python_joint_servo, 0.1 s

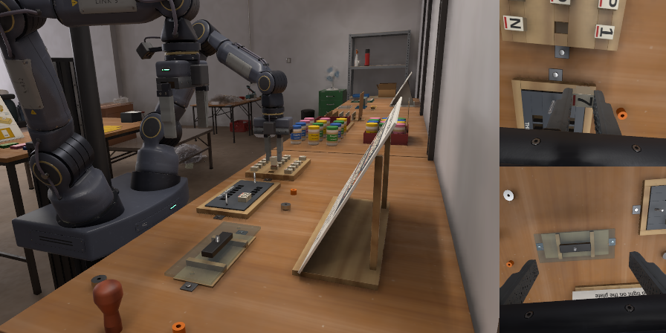R joints -8 11 8 85 -21 90 17, 422 -216 255, 0 0 -100, 0 100 0, 110. L joints 3 22 9 100 -27 63 -71, 450 224 91, 0 0 -100, 100 -2 0, 24. Torso joints 415. Base. Camera 798 -829 361, -37 89 -26, 93 37 -4
right.servo_j([-0.142, 0.187, 0.136, 1.492, -0.362, 1.566, 0.298])
right.gripper.move(0.110)
left.servo_j([0.046, 0.384, 0.160, 1.754, -0.468, 1.093, -1.248])
left.gripper.move(0.024)
torso.move(0.415)
base.move(0.000, 0.000, 0.000)

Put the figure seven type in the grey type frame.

left.servo_j([-0.059, 0.419, 0.187, 1.774, -0.473, 1.089, -1.104])
left.gripper.move(0.013)
